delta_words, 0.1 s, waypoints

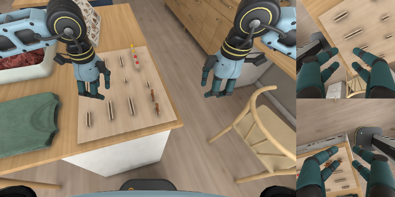R 202 340 277, 0 100 0, 0 0 -100, 29, tips 19 -23 131, 19 22 131, -19 22 131, -19 -22 131. L -161 357 282, 0 100 0, 21 0 98, 29, tips 19 23 131, 19 -23 131, -19 -22 131, -19 22 131. Base. Head 0 55. Camera 580, 0 82 57, 100 0 0

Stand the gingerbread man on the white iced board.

R right 0 tipaway 0 open 1t500500500i500500500m500501500r500500500 L right 79 down 37 away 12 cw 26i500500500m500500500r500499500 B500500500 E496500
